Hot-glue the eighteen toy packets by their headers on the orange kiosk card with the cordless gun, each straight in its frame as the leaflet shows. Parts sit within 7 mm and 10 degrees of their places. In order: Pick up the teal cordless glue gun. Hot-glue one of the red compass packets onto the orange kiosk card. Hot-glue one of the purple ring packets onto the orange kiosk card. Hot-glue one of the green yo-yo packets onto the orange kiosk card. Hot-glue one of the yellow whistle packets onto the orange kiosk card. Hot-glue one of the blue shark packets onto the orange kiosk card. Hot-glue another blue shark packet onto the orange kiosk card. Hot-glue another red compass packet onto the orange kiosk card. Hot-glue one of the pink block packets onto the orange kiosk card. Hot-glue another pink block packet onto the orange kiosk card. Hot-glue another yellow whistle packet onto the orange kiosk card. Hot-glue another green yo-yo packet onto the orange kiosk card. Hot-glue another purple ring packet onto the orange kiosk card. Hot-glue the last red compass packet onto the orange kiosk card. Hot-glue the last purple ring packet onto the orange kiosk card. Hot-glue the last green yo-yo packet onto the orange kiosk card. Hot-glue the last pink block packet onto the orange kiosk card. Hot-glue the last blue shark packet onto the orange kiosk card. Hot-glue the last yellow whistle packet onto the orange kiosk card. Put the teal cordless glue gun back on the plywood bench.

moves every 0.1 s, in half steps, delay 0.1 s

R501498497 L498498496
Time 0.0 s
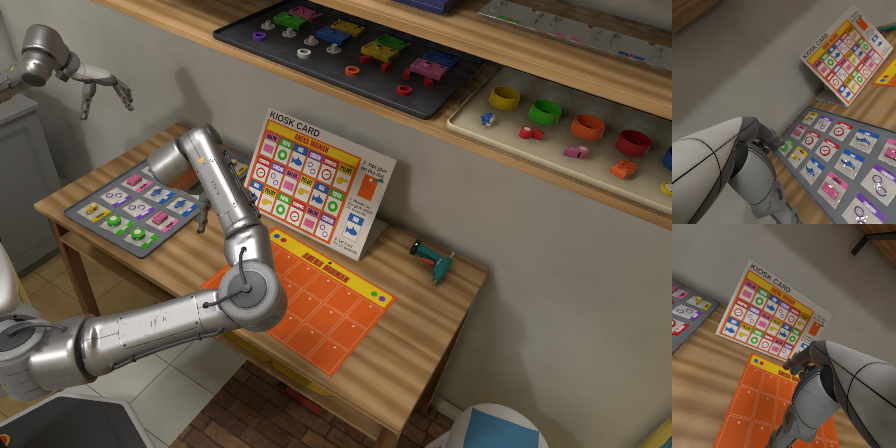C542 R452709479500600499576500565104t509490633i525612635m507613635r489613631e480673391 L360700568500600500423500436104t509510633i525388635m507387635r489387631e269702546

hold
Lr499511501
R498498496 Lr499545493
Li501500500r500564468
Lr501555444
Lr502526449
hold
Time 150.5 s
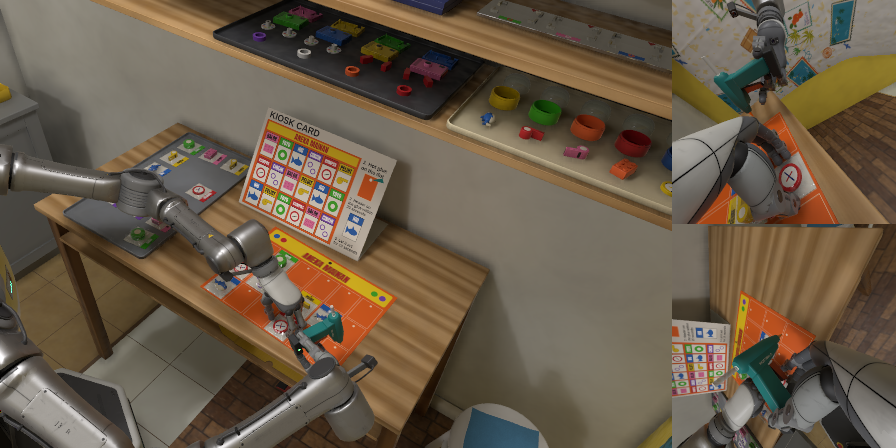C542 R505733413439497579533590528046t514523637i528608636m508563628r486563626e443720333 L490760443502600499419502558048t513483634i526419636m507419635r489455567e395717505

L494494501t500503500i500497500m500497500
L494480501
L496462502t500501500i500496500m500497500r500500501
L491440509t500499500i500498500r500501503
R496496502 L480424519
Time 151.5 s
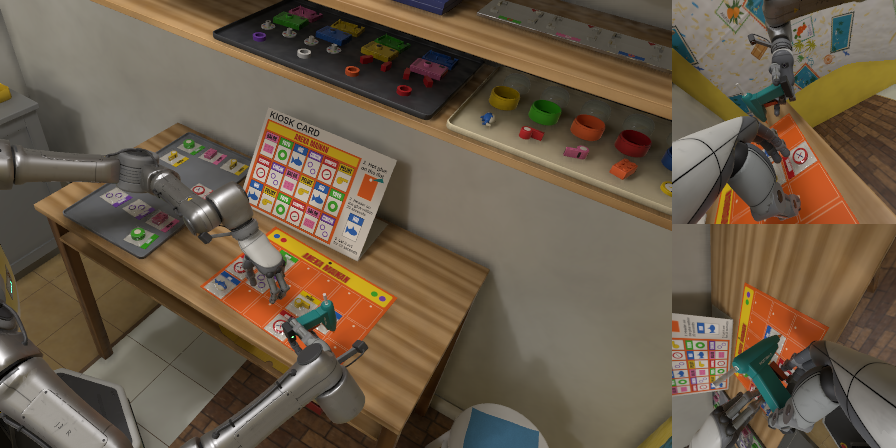C542 R499732423439498579533590528046t514523637i528608636m508563628r486563626e442722333 L476744457503600498418503557053t513484634i526414636m507414636r489457571e388714524

R448498587 L416500583502498504500
R448498587 L416502583
R448496587 L414504583499498503500
R448496587 L414500583499496503500
R448496587 L414496583
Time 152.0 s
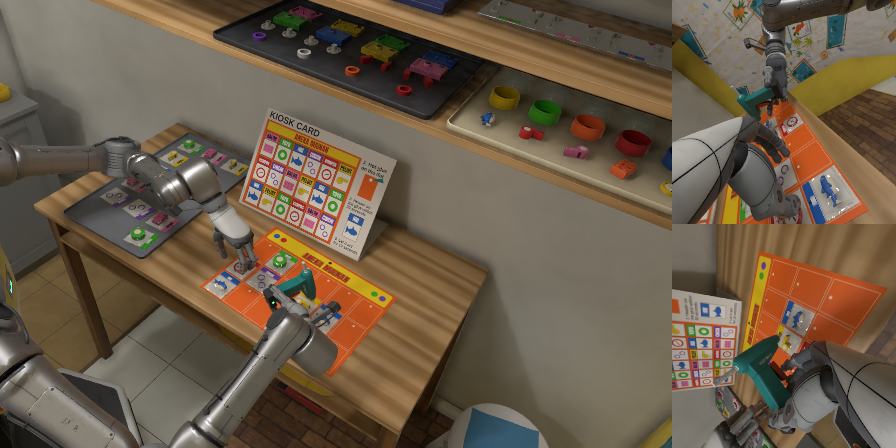C542 R487733445439498579533590528046t514524637i528608636m508563628r486563626e442728338 L455744479503600499417503555053t513484634i526414636m507414636r489457571e370721545

R446496588 L416498583
R446498588 L414502583502498504500
R446496588 L413504584
R447496585 L412500587499498503500
R447496585 L409500586499498503500
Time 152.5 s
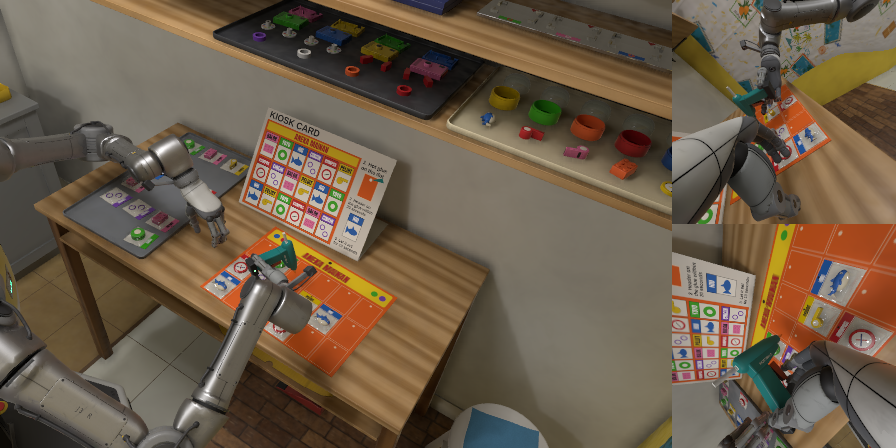C542 R474733468439497579532590528046t514524637i528608636m508563628r486564626e445732348 L435744500502600500416502554053t513484634i526414636m507414636r489457571e347722562

R448498587 L409500586
R448498587 L413500584499498503500
R449498586 L415500585499496503500
R449502586 L414500583
R452506582 L414500583501498502500
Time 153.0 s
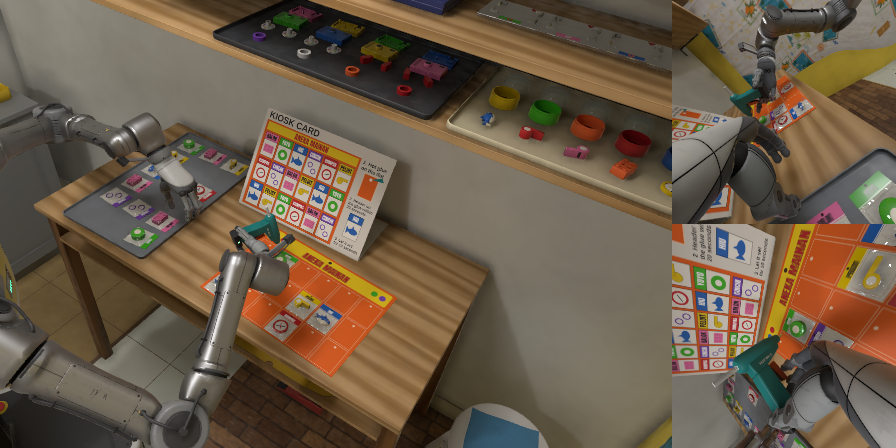C542 R462733491439497579532590528046t514524637i528608636m508563628r486564626e447736363 L413744522502600499414502551053t513484634i526414636m507414636r489457571e318717573

R463522559 L414500583501498502500
R477536530 L414502583
R490534507 L416500583499498503500
L420496585499496503500
L420496585
